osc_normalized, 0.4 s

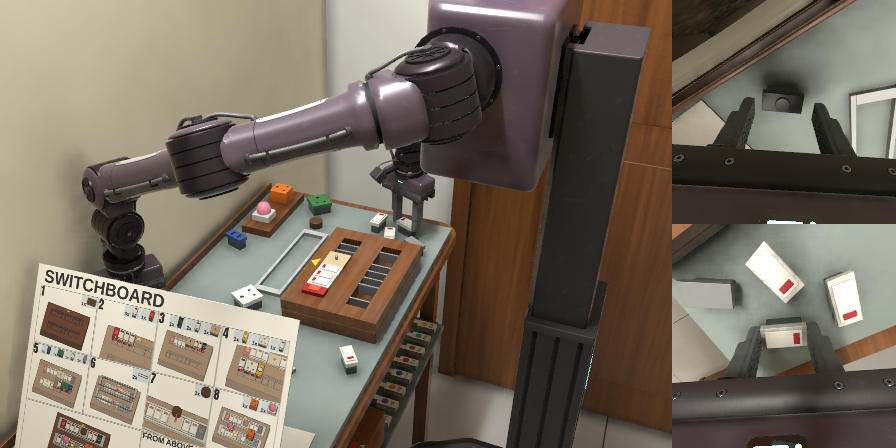R 266 -270 53, 0 0 -100, 92 -39 0, 44. L 580 275 75, 0 0 -100, -57 -82 0, 57. Base. Camera -171 1081 935, 35 -77 -53, -91 -40 -1

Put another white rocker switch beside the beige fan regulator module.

[-0.001, 0.000, 0.181, 0.000, 0.000, 0.000, 0.39, 0.000, 0.000, 0.000, 0.000, 0.000, 0.000, -0.03, 0.000, 0.000, 0.000]
